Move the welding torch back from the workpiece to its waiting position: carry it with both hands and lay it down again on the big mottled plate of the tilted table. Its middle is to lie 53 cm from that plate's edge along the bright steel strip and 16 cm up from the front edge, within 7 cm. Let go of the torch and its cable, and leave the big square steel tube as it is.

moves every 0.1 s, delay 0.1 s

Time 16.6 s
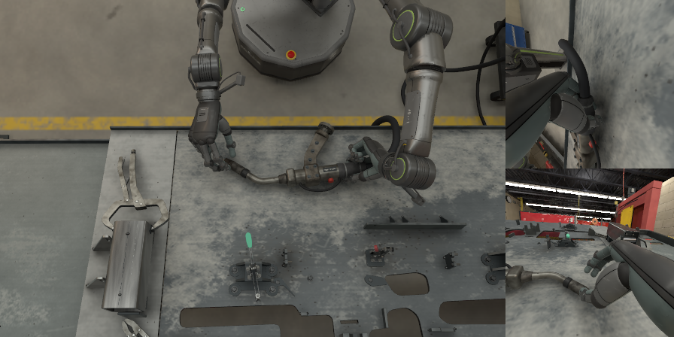C583 R483770292539565435458450424035t518530647i528583649m507583649r488548578l474547570e472782426 L566773283437575479462447424014t525463649i527432648m508429648r488452577l475453569e597716358

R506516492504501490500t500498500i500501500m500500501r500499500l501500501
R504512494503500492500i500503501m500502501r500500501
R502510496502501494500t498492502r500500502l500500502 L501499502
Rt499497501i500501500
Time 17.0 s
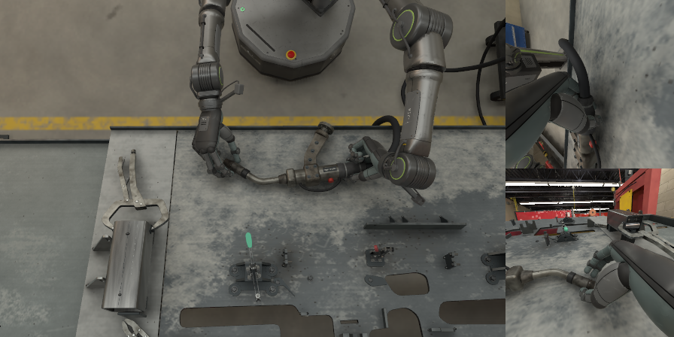C583 R485775288547563438452459422035t519530647i528583649m507583649r488548578l475547571e474775425 L566773283437575479462447424015t525463649i527432648m508429648r488452577l475453569e597716358

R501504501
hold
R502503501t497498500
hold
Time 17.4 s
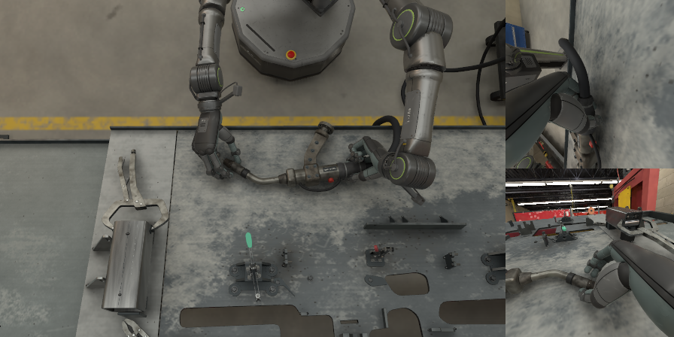C583 R485775288548562438451461422036t520529648i528583649m507583649r488548579l475547571e475772425 L566773284437575479462447424015t525463649i527431648m508429648r488452577l475453569e597716358

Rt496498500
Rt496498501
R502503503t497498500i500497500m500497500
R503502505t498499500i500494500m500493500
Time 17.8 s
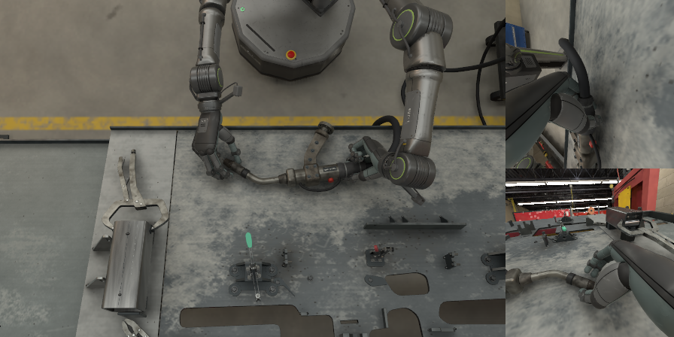C583 R485775288548562438451461422037t520528648i528583649m507583649r488548579l475547571e475771425 L566773284437575479462447424015t525463649i527431648m508429648r488452577l475453569e597716358

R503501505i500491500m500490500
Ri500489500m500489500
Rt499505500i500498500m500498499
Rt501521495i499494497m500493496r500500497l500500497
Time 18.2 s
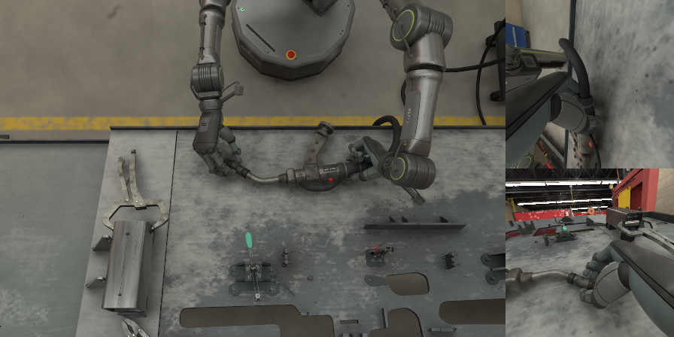C583 R486775288548562438451460423026t519529648i528572649m508573649r488548579l475547571e474774425 L566773284437575479462447424015t525463649i527432648m508429648r488452577l475453569e597716358

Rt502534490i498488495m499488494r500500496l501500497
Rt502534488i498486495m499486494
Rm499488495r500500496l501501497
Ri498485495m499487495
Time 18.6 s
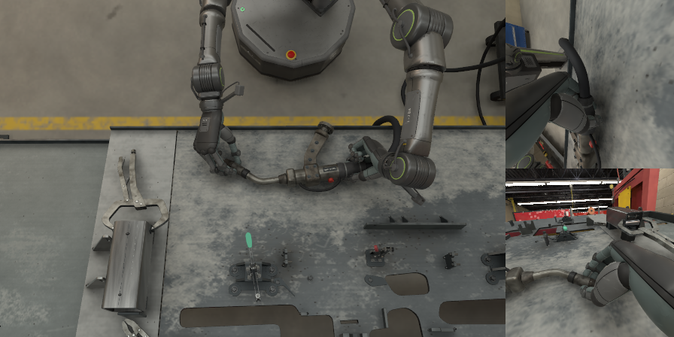C583 R486775288548562438451460423018t519535647i528572648m507571647r488548575l475547568e475775425 L566773284437575479462447424015t525463649i527431648m508429648r488452577l475453569e597716359

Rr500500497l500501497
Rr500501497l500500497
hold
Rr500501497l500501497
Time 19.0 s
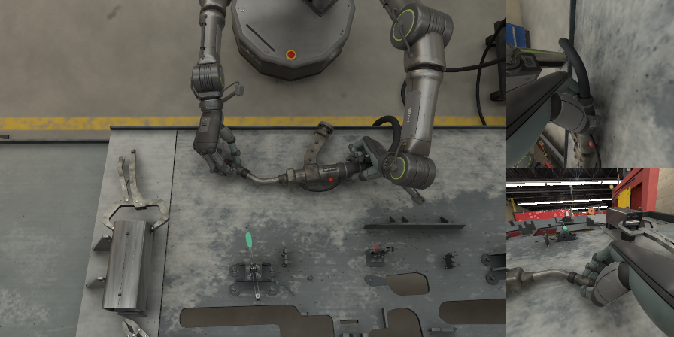C583 R486775288548562438451460423018t519535647i528571648m507571648r489548571l475548564e475775425 L566773284437575479463447424015t525463649i527431648m508429648r488452577l475453569e597716359

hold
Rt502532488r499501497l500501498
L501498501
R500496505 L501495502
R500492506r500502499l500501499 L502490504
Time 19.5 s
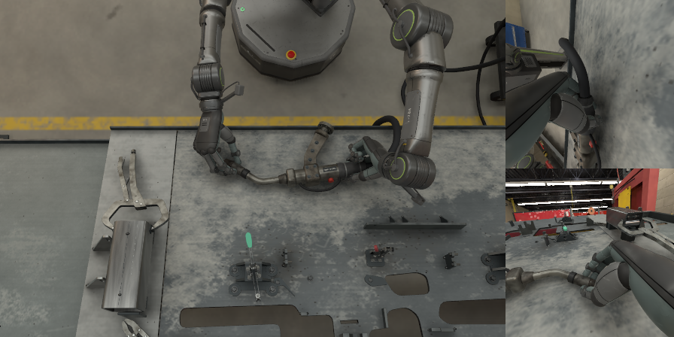C583 R486775288548562438451460423018t519535647i528571648m507571648r488549567l474549561e475775425 L566773284437575479463447424015t525463649i527431648m508429648r488452577l475453569e597716359

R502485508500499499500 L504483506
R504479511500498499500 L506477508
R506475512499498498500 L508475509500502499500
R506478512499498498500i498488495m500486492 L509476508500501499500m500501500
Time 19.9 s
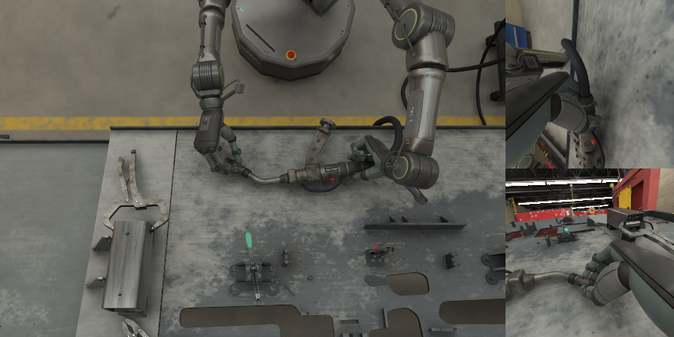C583 R487772289549562439451462422011t520539647i527566647m507571649r488551567l474550560e474776425 L567769284437575479462448424019t525463649i528425650m508428649r488452577l475453569e598715359

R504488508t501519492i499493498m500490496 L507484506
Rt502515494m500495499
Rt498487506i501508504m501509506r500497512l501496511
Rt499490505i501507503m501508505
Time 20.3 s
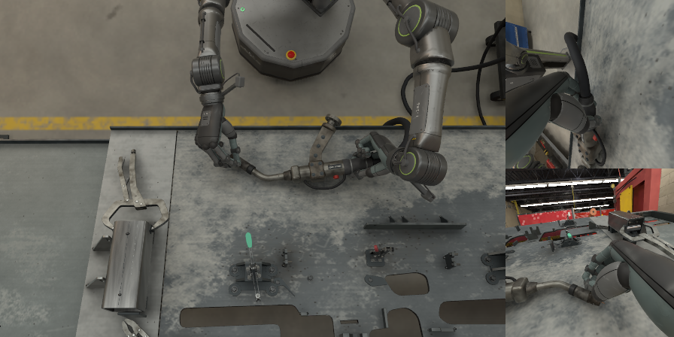C583 R489768291551561439451462421000t520553643i527564647m507560644r488551567l474550561e473776425 L569766285438575479463448423021t524463649i528424650m508425650r488452577l475453569e600714360

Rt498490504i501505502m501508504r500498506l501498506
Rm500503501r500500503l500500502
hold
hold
